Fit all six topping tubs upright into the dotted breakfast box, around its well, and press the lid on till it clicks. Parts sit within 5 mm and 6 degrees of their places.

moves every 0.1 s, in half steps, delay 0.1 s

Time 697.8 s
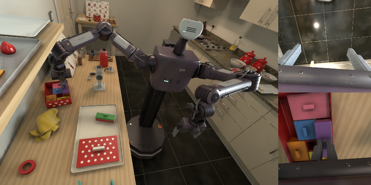C541 R397665425500600500589500546009e459572465 L589651344500600500600500502110e652574383

R503524501
R502522503
R502518503
R504512502
R504508502
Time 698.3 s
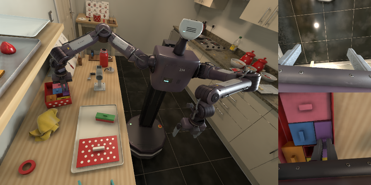C541 R397671425500600500589500546009e457575465 L589651344500600500600500502110e652574383

hold
R501500502
hold
hold
hold
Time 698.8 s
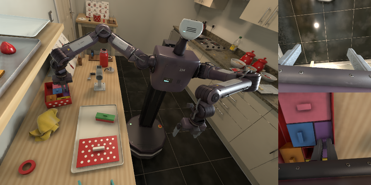C541 R398672425500600500589500546009e457575464 L590651344500600500600500502110e652574383

R502500503500500500514
R502500503500500500508
hold
hold
R504488502
R504466502
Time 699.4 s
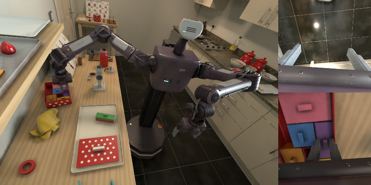C541 R397673425500600500589500546017e457575464 L589651344500600500600500502110e652574383

R511448498500496500509
R521438492500490500500
R541444479500482500500
R570460464500476500500
R586478456500472500500
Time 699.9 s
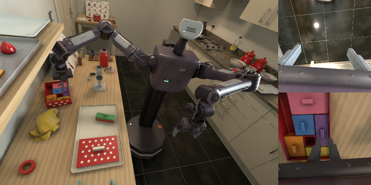C541 R404659421500600500584500554019e462567467 L589651344500600500600500502110e652574383

R589490454500470500500
R589498454499470498500
R589500454499470498500
R588498453500470500500
R588498453500470500500
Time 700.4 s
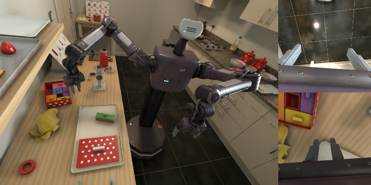C541 R428657408500600500565500576026e464565470 L589651344500600500600500502110e652574383

R589500454499470498500
R589498454499470498500
R589500454500470500500e491496466
R589504454500470500500e493490455
R589512454499470498500e486504450
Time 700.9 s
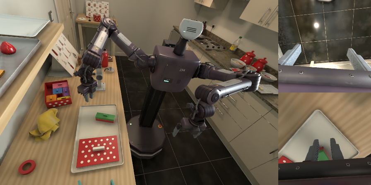C541 R450657395500600500543500590026e463565466 L589651344500600500600500502110e652574383

R589520454499470498500e476522446
R580526458499470498500
R566528466499470498500
R548522475500474500500
R532512487500482500500e496506467
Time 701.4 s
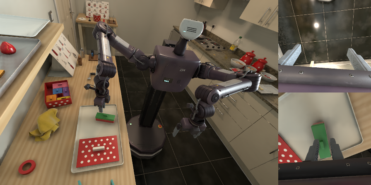C541 R473664382500600500513500599026e457571450 L589651344500600500600500502110e652574382

R518506496e503494482
R509500499497498499500
hold
R499498503
hold
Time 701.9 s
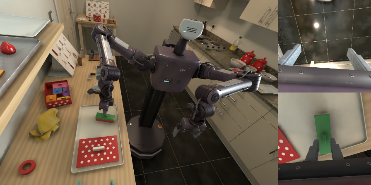C541 R476666381500600500507500600026e457570448 L589651344500600500600500502110e652574383

R500504500
R498512501501498502500
R498520501
R501524502
R502522503
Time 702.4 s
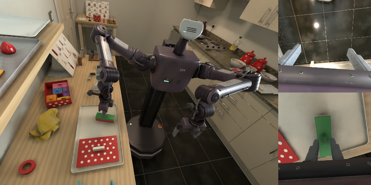C541 R475669380500600500506500600026e457571447 L589651344500600500600500502110e652574383

R502514503
R502506503
hold
hold
R501498502500500500474
hold
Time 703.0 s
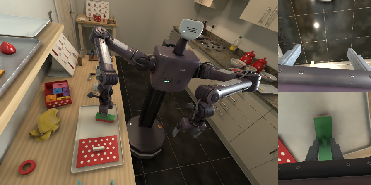C541 R476672380500600500506500600026e456573445 L589651344500600500600500502110e652574383

hold
hold
hold
hold
hold
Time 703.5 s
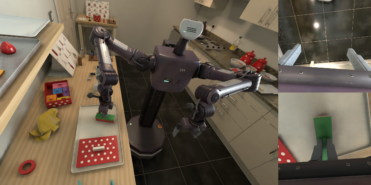C541 R475672380500600501506499600009e456573445 L589651344500600500600500502110e652574383

hold
R502496503
R502484503
R502464503
R502434503e516468514
R499412503500502500500e532440518
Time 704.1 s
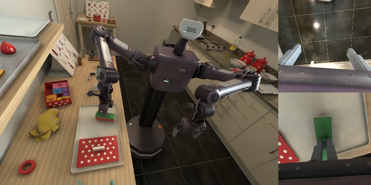C541 R475667380500600501506499600009e456572447 L589651344500600500600500502110e652574383

R489426509500506500500e531446521
R472454515500510500500
R440478525500516500500
R416492535500522500500
R406498542500526500500
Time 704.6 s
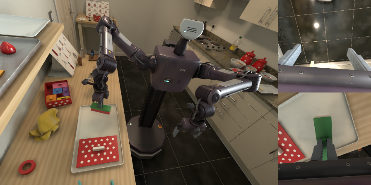C541 R466654384500600500516500599009e463561455 L590651344500600500600500502110e652574383

R406498542501526502500
R408496541499524503500
R409496540499524503500
R408496541501524502500
R406498542500524500500
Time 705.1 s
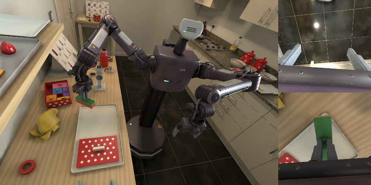C541 R439654395500600500540500592009e465560463 L590651344500600500600500502110e652574383

R408498541500524500500
R409498540499524503500
R408498541499524503500
R408496541500524500500
R408496541501526502500
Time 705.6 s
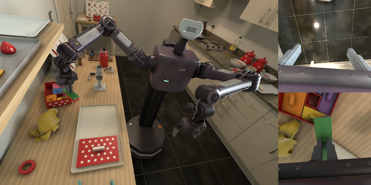C541 R413654406500600500560500580009e463562461 L589651344500600500600500502110e652574383

R408498541501526502500
R408498541500524500500
R408500541499524503500
R411502539499524503500
R416506535499522503500e479552424
